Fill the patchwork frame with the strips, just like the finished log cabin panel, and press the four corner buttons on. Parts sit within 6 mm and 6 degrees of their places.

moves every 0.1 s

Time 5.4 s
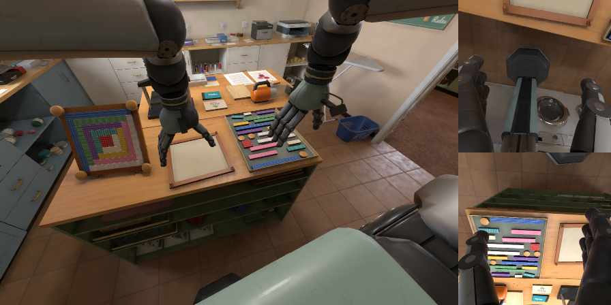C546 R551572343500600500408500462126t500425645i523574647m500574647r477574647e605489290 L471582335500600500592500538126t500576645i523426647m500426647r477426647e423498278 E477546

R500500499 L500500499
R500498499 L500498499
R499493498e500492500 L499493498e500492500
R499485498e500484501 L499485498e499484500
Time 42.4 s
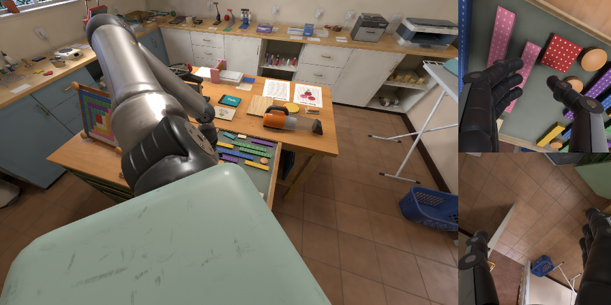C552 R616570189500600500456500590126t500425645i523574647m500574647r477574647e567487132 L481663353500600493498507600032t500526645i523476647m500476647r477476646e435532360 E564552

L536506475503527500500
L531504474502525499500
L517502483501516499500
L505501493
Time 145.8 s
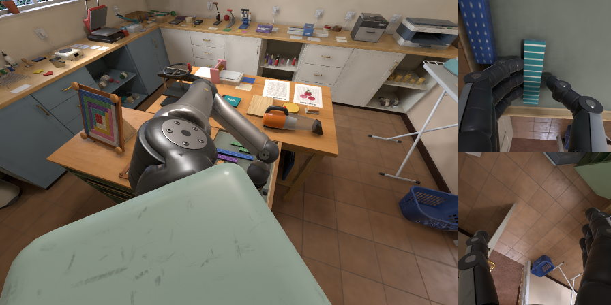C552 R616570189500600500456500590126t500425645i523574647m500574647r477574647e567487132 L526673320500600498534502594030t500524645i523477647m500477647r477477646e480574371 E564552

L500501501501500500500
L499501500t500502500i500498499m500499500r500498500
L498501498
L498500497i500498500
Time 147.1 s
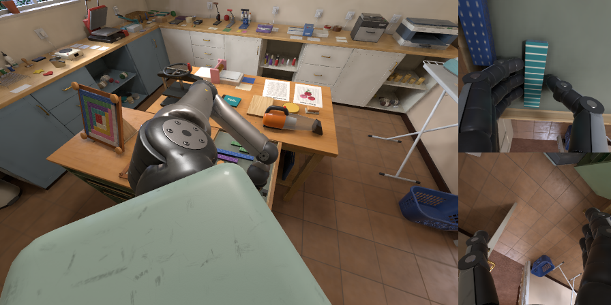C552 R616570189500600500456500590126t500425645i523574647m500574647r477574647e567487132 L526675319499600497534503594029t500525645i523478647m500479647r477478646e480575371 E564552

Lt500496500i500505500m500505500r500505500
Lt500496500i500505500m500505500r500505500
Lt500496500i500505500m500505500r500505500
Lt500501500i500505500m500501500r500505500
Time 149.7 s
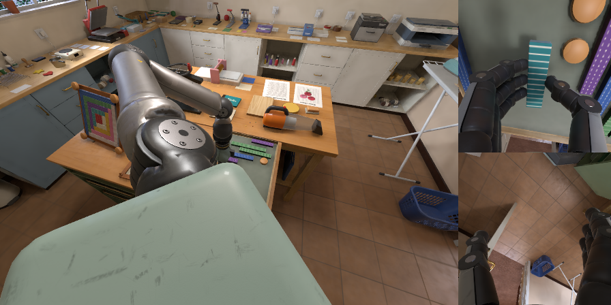C552 R616570189500600500456500590126t500425645i523574647m500574647r477574647e567487132 L490662357496599487531513594021t500522644i523484646m500484647r477484646e434546362 E564552

L434500510497498502500
L436499510497499501500
L435501514496499501500
L437503521496498501500e487488485
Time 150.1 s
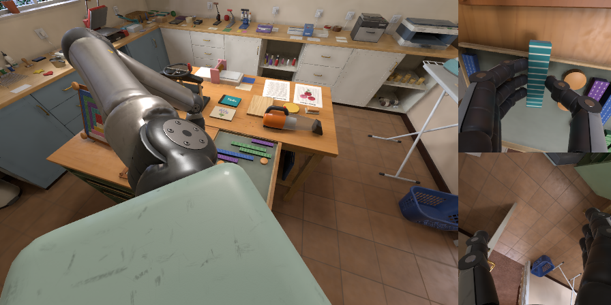C552 R616570189500600500456500590126t500425645i523574647m500574647r477574647e567487132 L462661363495598482529519594021t500522644i523484646m500484647r477484646e423535352 E564552

L440505527496498502500e494495493
L442505532496499502500
L443504534496499501500
L444503534497499501500
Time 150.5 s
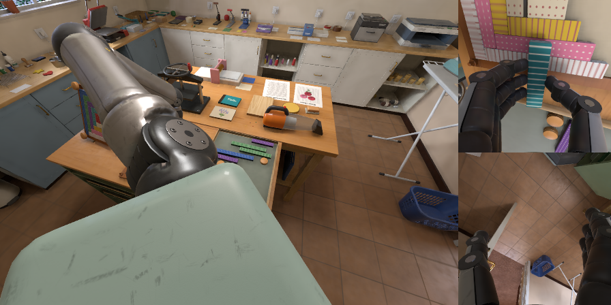C552 R616570189500600500456500590126t500425645i523574647m500574647r477574647e567487132 L437663376494597475526525593021t500522644i523484646m500484647r477484646e422534351 E564552

L444503535497499502500e512512513
L444504536497499502500e517521518
L448504535497498501500
L466502523
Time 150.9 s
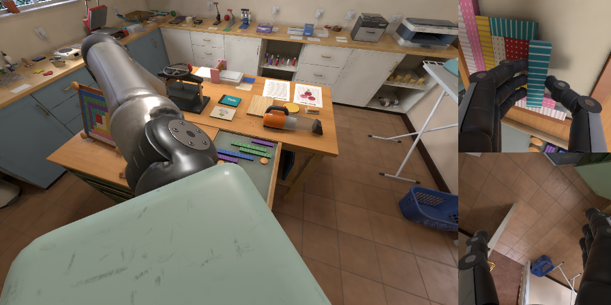C552 R616570189500600500456500590126t500425645i523574647m500574647r477574647e567487132 L413664391493595470524531592021t500522644i523484646m500484647r477484646e430542358 E564552

L489501508500500501500
hold
hold
hold
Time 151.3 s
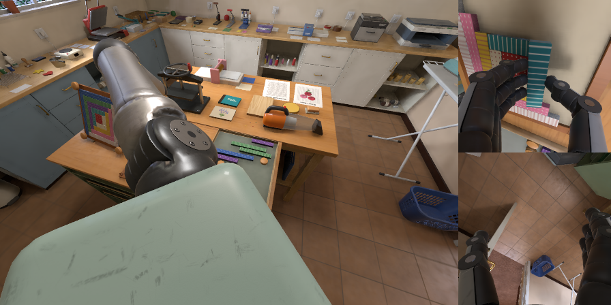C552 R616570189500600500456500590126t500425645i523574647m500574647r477574647e567487132 L410664393492595470523531592021t500522644i523484646m500484647r477484646e431543360 E564552

hold
hold
hold
hold
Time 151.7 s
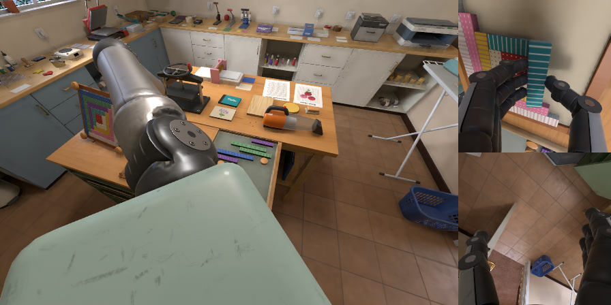C552 R616570189500600500456500590126t500425645i523574647m500574647r477574647e567487132 L410664393492595470523531592021t500522644i523484646m500484647r477484646e431543360 E564552

L500510499
L501519500500501500500
L501519500
L501514499
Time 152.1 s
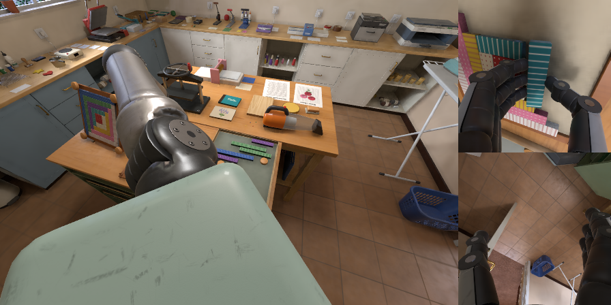C552 R616570189500600500456500590126t500425645i523574647m500574647r477574647e567487132 L410671393492595470524531592021t500522644i523484646m500484647r477484646e434547361 E564552

L501508499
L502504499
L504502498
L505501498
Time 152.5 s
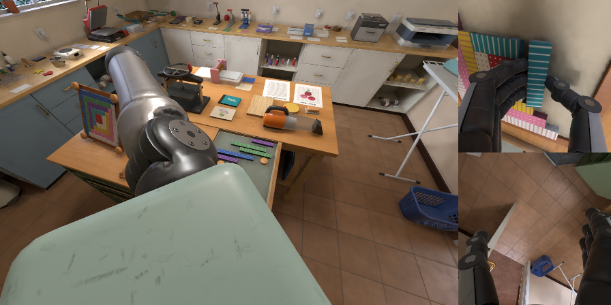C552 R616570189500600500456500590126t500425645i523574647m500574647r477574647e567487132 L412672393492595470524531592021t500522644i523484646m500484647r477484646e435548362 E564552

hold
Lt500492498i500504499m500505499r500504499
L501500498500500499500t500497500i500501500m500502500r500501500
Lt500501500i500499500m500499500r500499500
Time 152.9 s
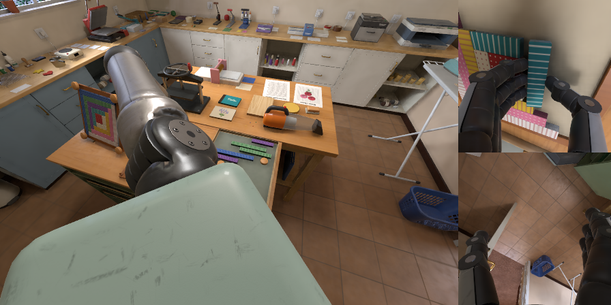C552 R616570189500600500456500590126t500425645i523574647m500574647r477574647e567487132 L412672393492595470524531592022t500523645i523483647m500483647r477483646e434548362 E564552

L501499498
L500499499t500501500i500499500r500499500
L500498499i500499500m500499500r500499500
L499497499t500503500i500497500m500497500r500497500
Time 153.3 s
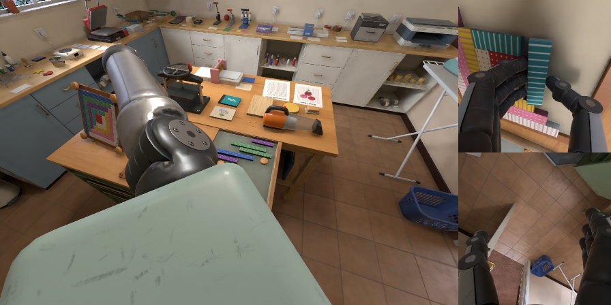C552 R616570189500600500456500590126t500425645i523574647m500574647r477574647e567487132 L412671393492595470524531592025t500524645i523482647m500482647r477482646e434547361 E564552

L499498497t500504500i500496500m500496500r500496500
L499499496r500496500
L500500494t500502500i500495500m500495500r500495500
L500500493t500499500
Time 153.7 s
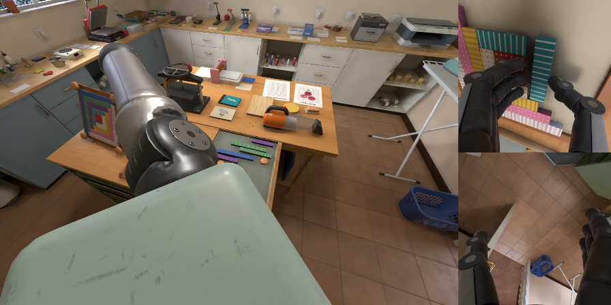C552 R616570189500600500456500590126t500425645i523574647m500574647r477574647e567487132 L412671391492595470524531592033t500528645i523477647m500477647r477477646e433546361 E564552

L500500492t500499500
L499500493
L499500495
hold
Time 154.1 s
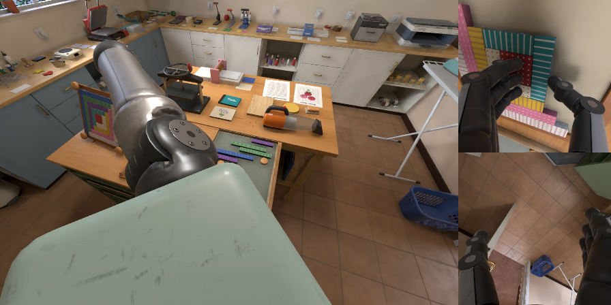C552 R616570189500600500456500590126t500425645i523574647m500574647r477574647e567487132 L412670389492595470524531592034t500527645i523475647m500475647r477475647e431544360 E564552

hold
hold
L501501503
L501499505t500499500
L500493504
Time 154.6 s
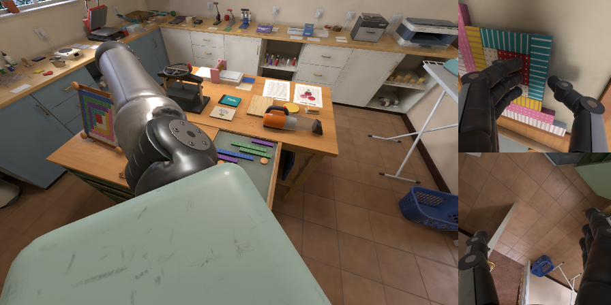C552 R616570189500600500456500590126t500425645i523574647m500574647r477574647e567487132 L412670390493595470524531592034t500527645i523475647m500475647r477475647e432545360 E564552

L498486501501500500500
L498481497507500499500e478478481
L498481494511500497500e469473471
L498487495509500497500
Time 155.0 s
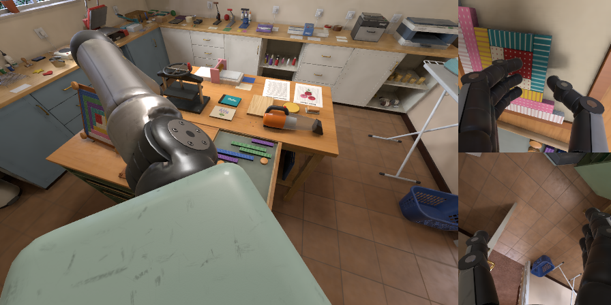C552 R616569189500600500456500590126t500425645i523574647m500574647r477574647e567487132 L411663390494597478525522594033t500526645i523475647m500475647r477475647e424536353 E564552

hold
hold
hold
L527501504501500500500t500498500i500502500m500503500r500502500
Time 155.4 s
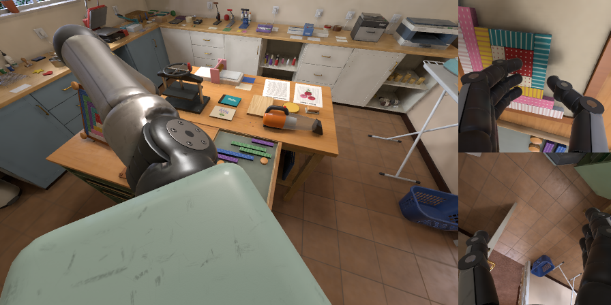C552 R616569189500600500456500590126t500425645i523574647m500574647r477574647e567487132 L411662389495598481525519595033t500526645i523475647m500475647r477475647e422535351 E564552

L554500507i500501500m500501500r500501500
L566500509502500500500t500496499i500502500m500503499r500502500
L566501510502500499500t500499500e509510510
L563501510502500499500r500500501e510513511
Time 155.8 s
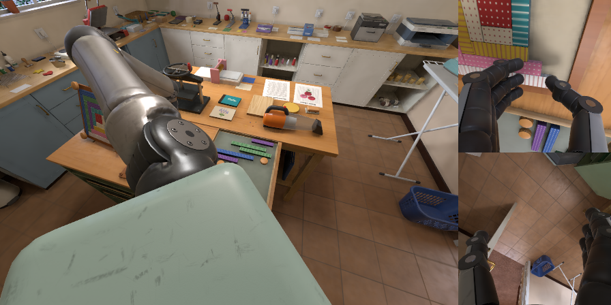C552 R616569189500600500456500590126t500425645i523574647m500574647r477574647e567487132 L437662393496599484525516595028t500524645i523477647m500478646r477477646e425537354 E564552

L561500510502500499500t500496499i500502499m500503499r500502499e515515514
L560500508t500499500i500502500m500501500r500501500
L561500507502500499500t500499500i500501500r500502500
L561500507t500496499i500503500m500501500r500503500
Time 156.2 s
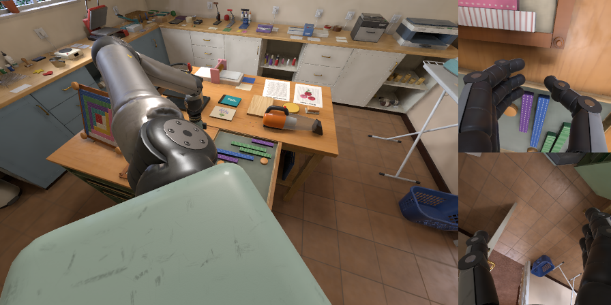C552 R616570189500600500456500590126t500425645i523574647m500574647r477574647e567487132 L460662397497599486525514596025t500522644i523478646m500480646r477478646e433543360 E564552

L562500508502501500500t500501500i500499500m500499500r500499500
L563501509503501500500t500497499i500502499m500501500r500502499
L565501511503500499500t500501501i500501500m500500501r500501500
L562501512i500501500r500501500
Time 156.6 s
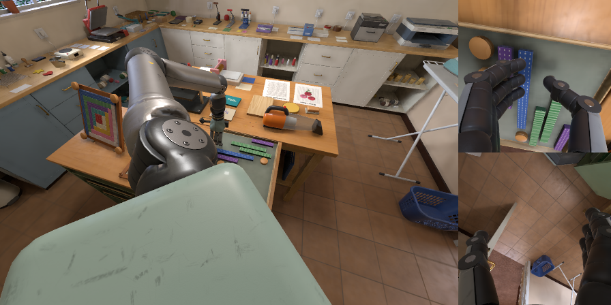C552 R616570189500600500456500590126t500425645i523574647m500574647r477574647e567487132 L491662402497599490526510596024t500521644i523480646m500480646r477480646e446552368 E564552

L560501511502500499500
L561504509
L563506508503500500500e552519510
L563507508
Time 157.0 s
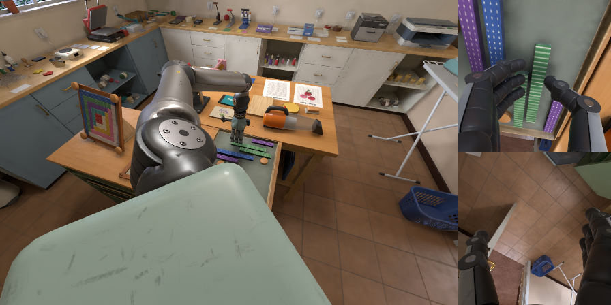C552 R616570189500600500456500590126t500425645i523574647m500574647r477574647e567487132 L515663405498600492526508596025t500522645i523480646m500479647r477480646e466561373 E564552

L562507509503501499500
L561508508
L558506508503500499500
L536503504
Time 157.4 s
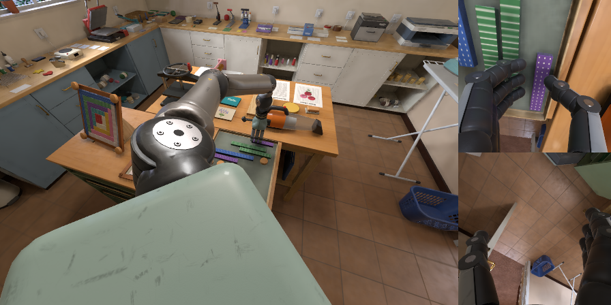C552 R616569189500600500456500590126t500425645i523574647m500574647r477574647e566487132 L542665409499600495527506596025t500522645i523480646m500480647r477480646e492567372 E564552

L512501501
hold
hold
hold
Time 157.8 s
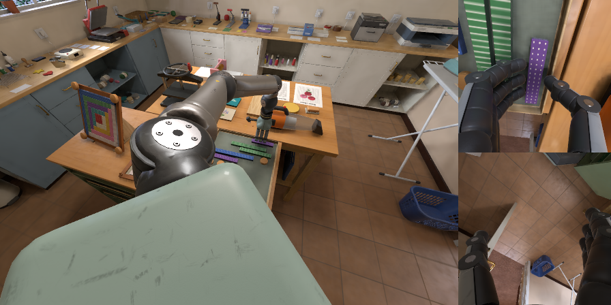C552 R616569189500600500456500590126t500425645i523574647m500574647r477574647e567487132 L548666410499600496527504596025t500522645i523480646m500480647r477480646e495568371 E564552

hold
L507502495502503499500
L512503491505505499500
L508507492
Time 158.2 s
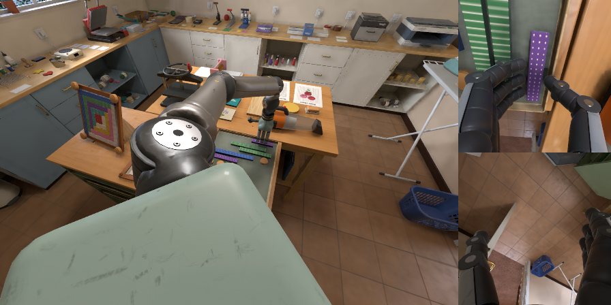C552 R616570189500600500456500590126t500425645i523574647m500574647r477574647e566487132 L551667409500600500530500595025t500522645i523480646m500480647r477480646e494568371 E564552

L502512497
L499513500501500499500
L499510501
L498506500
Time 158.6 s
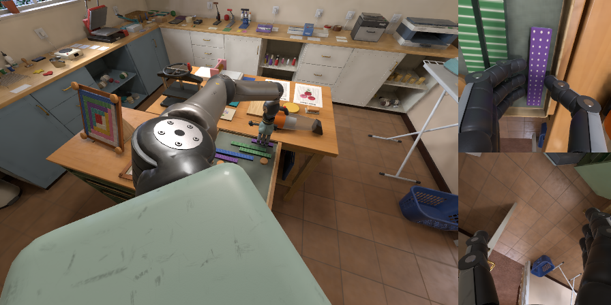C552 R616570189500600500456500590126t500425645i523574647m500574647r477574647e566487132 L551671408501600502531498595025t500522645i523480646m500480647r477480646e495570371 E564552

L498505498
L498504496
L497502494
L496501493498500501500
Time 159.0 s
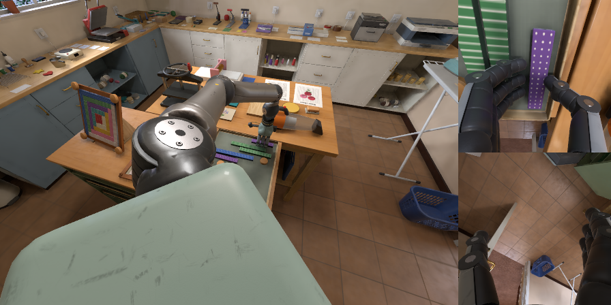C552 R616570189500600500456500590126t500425645i523574647m500574647r477574647e566487132 L551672407501600502531498595025t500522645i523480646m500480647r477480646e493571371 E564552

L496501493496500502500
L498501495
Lt500502500i500498501m500498500r500498501
L500501501t500504500i500496501m500496500r500496501
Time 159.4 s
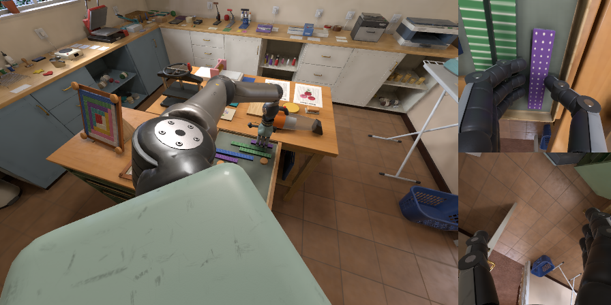C552 R616570189500600500456500590126t500425645i523574647m500574647r477574647e566487132 L550672405499600499531502595025t500522645i523480646m500480647r477480646e494571371 E564552

L500501504501500499500t500505500i500496500r500496500
L500501503499500500500
L499502501497500501500t500501500
L501504499
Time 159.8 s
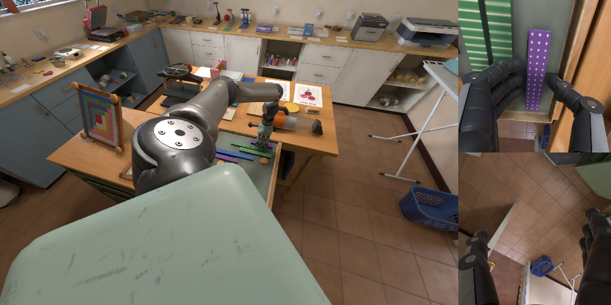C552 R616569189500600500456500590126t500425645i523574647m500574647r477574647e567487132 L550673407499600497531504595033t500527645i523476646m500476647r477476647e497571370 E564552

L500506499t500499500
L500505499
L499504499
Lm500499500
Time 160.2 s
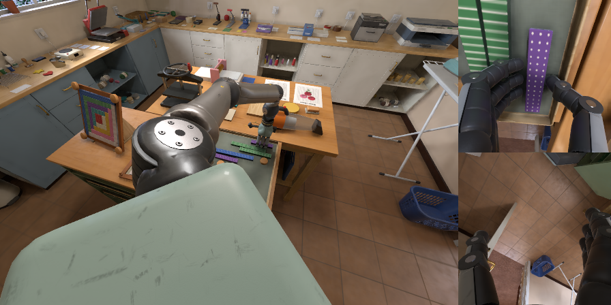C552 R616570189500600500456500590126t500425645i523574647m500574647r477574647e567487132 L551674406499600496531504595030t500525645i523477646m500477647r477476646e498572370 E564552

Lt500499500i500501501m500502500r500501500
Lt500495500i500504501m500505500r500505500
hold
Li500505500m500505500r500504500
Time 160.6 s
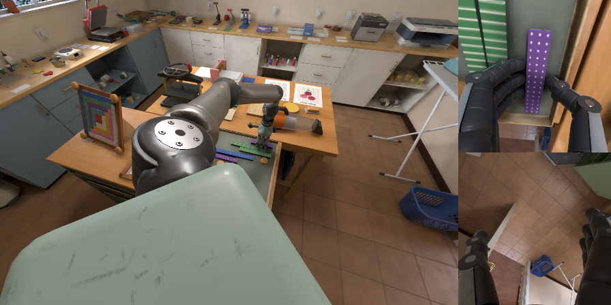C552 R616570189500600500456500590126t500425645i523574647m500574647r477574647e566487132 L550675406499600496531504595024t500522645i523479647m500480647r477479646e498572370 E564552

Lt500495500i500506500m500505500r500505500
Lt500501500i500506500m500501500
L499500499t500499499i500502499m500501499r500501500
L499497500t500494498i500502498m500503498r500501499
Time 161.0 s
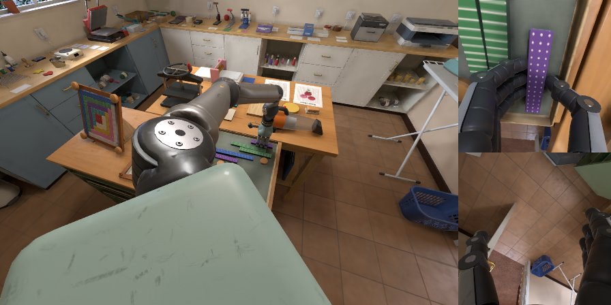C552 R616570189500600500456500590126t500425645i523574647m500574647r477574647e566487132 L550674406499600496531504595023t500523645i523483647m500482647r477481647e498572370 E564552

L500491500t500489496i500503498m500505498r500503498
L501476500t500487496i500505498m500506498r500504498
L501465499
L500474499r500505499
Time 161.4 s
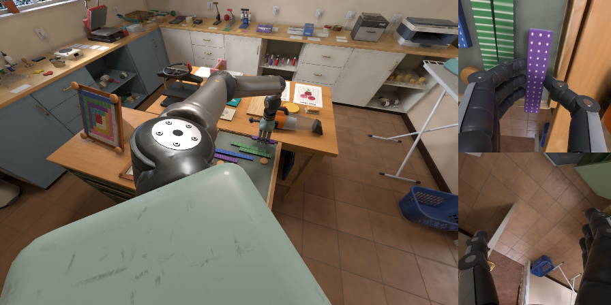C552 R616570189500600500456500590126t500425645i523574647m500574647r477574647e566487132 L551664406499600497531503595021t500520645i523482647m500482646r477481646e495568371 E564552

Lt500490497
hold
hold
B498502500
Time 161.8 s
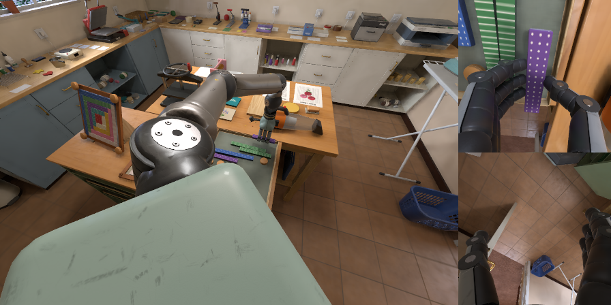C552 R616570189500600500456500590126t500425645i523574647m500574647r477574647e566487132 L551663406499600496531504595021t500521645i523482647m500482646r477481646e495567371 E564552

B490509500
B479518500
B470527501
B462535501
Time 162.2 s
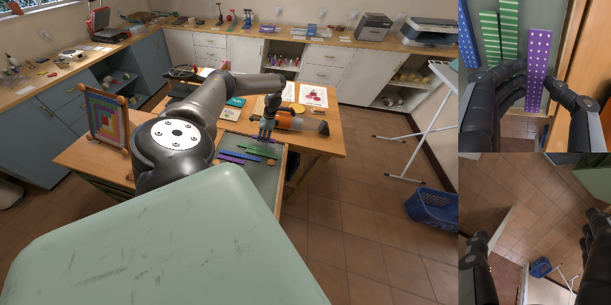C552 R615570189499600500456500590126t500425645i523574647m500574647r477574647e565487132 L550663407498600497531504595021t500521645i523482647m500482646r477481646e493567372 E564552

B457539501
B455541501
B457539501
B460536501
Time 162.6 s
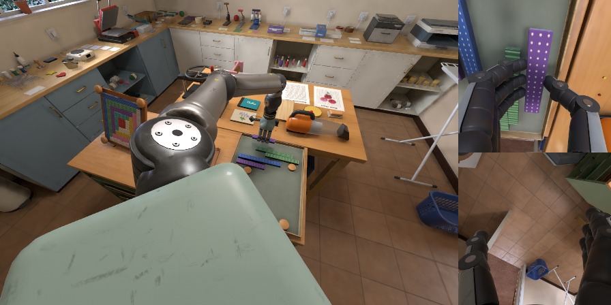C552 R616569189500600500456500590126t500425645i523574647m500574647r477574647e570487131 L551663406499600496531504595021t500521645i523482647m500482646r477481646e498567370 E564552

B467530501
B475523501
B486513500
hold
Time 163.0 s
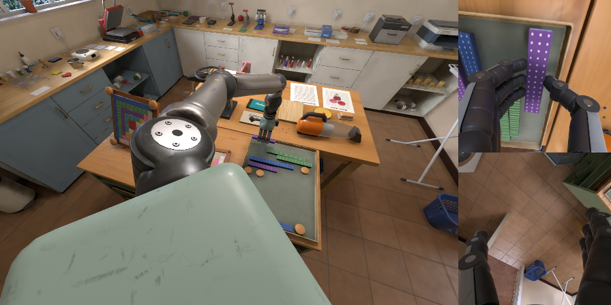C552 R616569189500600500456501590126t500425645i523574647m500574647r477574647e568487132 L552663406499600496531504595021t500521645i523482647m500482646r477481646e497567371 E564552

hold
hold
hold
hold
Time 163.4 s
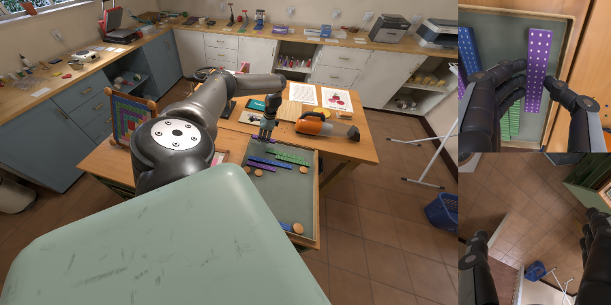C552 R616570189500600500456500590126t500425645i523574647m500574647r477574647e566487132 L551663406499600496531504595021t500521645i523482647m500482646r477481646e494567372 E564552

hold
L500500499
hold
hold
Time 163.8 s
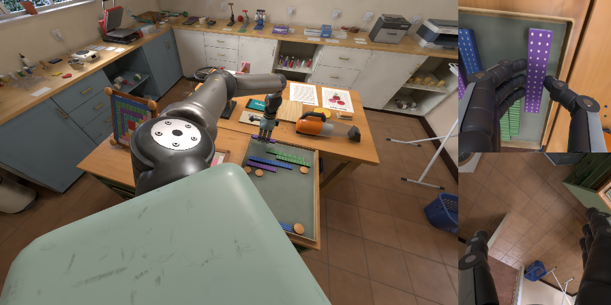C552 R616570189500600500456500590126t500425645i523574647m500574647r477574647e566487132 L551663406499600496531504595021t500521645i523482647m500482646r477481646e495567372 E564552

hold
L475497491498490500500
L452495483497480501500
L441496481496476500500
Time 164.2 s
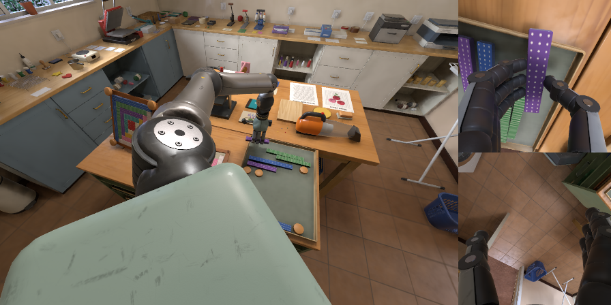C552 R616570189500600500456500590126t500425645i523574647m500574647r477574647e566487132 L539662402499600494513506599021t500521645i523482647m500482646r477481646e483566373 E564552

L441497480496475500500
L442498480495475500500
L444498480495476499500
L441498481495476499500
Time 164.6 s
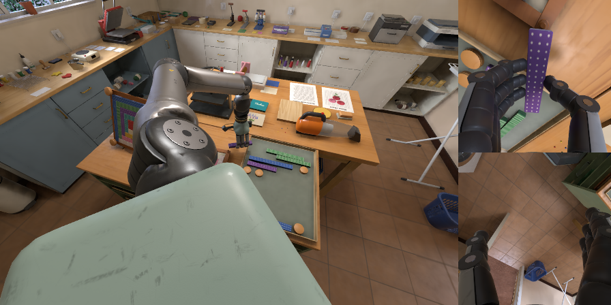C552 R616570189500600500456500590126t500425645i523574647m500574647r477574647e566487132 L514661394503599488476513596021t500521645i523482647m500482646r477481646e457559371 E564552

L440497480496476499500
L441499480496476498500
L442502479496476498500e458468478
L442503480496476497500e461470475
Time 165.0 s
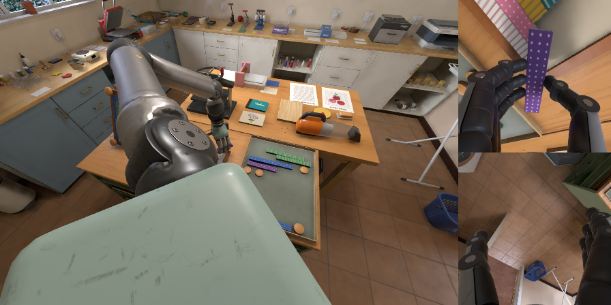C552 R616570189500600500456500590126t500425645i523574647m500574647r477574647e567487132 L489661385510598485444518581021t500521645i523482647m500482646r477481646e437544363 E564552

L442503480496476497500e464472473
L439503480496476497500e467473471
L440503480497476496500e470477470
L440503479498476496500e471480468
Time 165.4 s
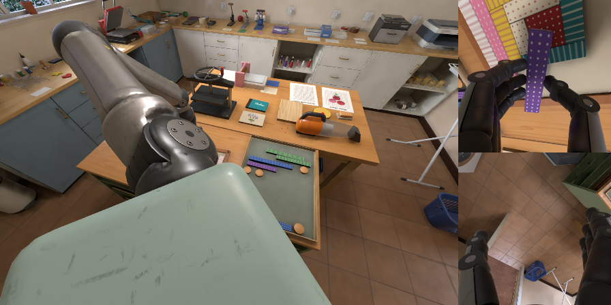C552 R616570189500600500456500590126t500425645i523574647m500574647r477574647e567487132 L467662378519597485422524558021t500521645i523482647m500482646r477481646e423533351 E564552

L443503479498476496500e473484467
L443504478498476496500e474490466
L447505480499478497500e476495468
L467504487499487498500
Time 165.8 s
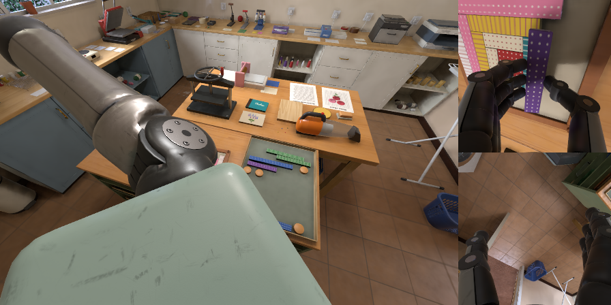C552 R616569189500600500456500590126t500425645i523574647m500574647r477574647e567487132 L443663370529595491408530527021t500521645i523482647m500482646r477481646e411528337 E564552

L489502495
L500501500500499500500
hold
hold
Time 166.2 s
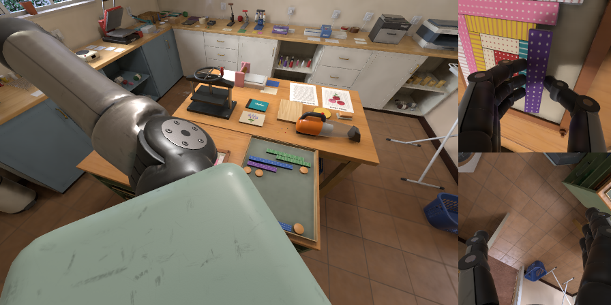C552 R616570189500600500456500590126t500425645i523574647m500574647r477574647e567487132 L440663368530595492408531522021t500521645i523482647m500482646r477481646e410529335 E564552

hold
hold
L499512501500501500500
L498523502
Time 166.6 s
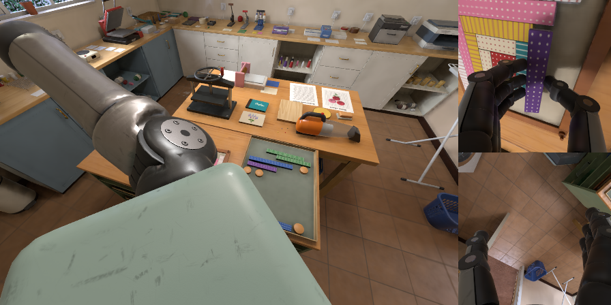C552 R616570189500600500456500590126t500425645i523574647m500574647r477574647e567487133 L440667369530595492408531523021t500521645i523482647m500482646r477481646e410530337 E564552

L499522501
L498514500
L497508498
L498504497
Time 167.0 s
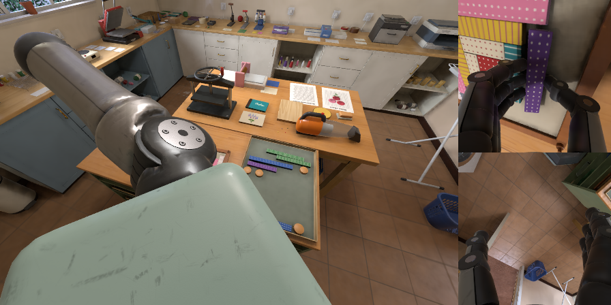C552 R616570189500600500456500590126t500425645i523574647m500574647r477574647e567487132 L439672369530595492408531523021t500521645i523482647m500482646r477481646e412535339 E564552

L499502495
L499501495t500489496i500505499m500505499r500506498
hold
L498500498t500492497i500504499m500504499r500504498
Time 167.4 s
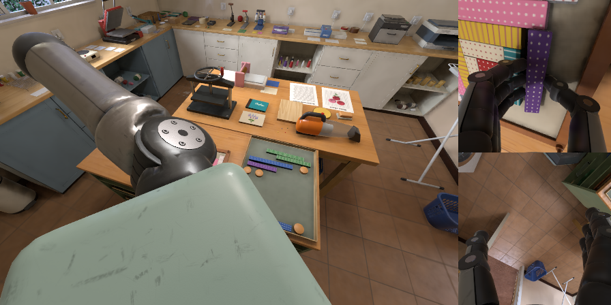C552 R616570189500600500456500590126t500425645i523574647m500574647r477574647e567487132 L439672368530595492408531523021t500520645i523482647m500482647r477482646e411535339 E564552

Lt500497499i500501499m500502499r500501499
Lt500501500i500500499m500500499r500499500
L500500498m500499500
L500499498t500501500i500499500r500499500
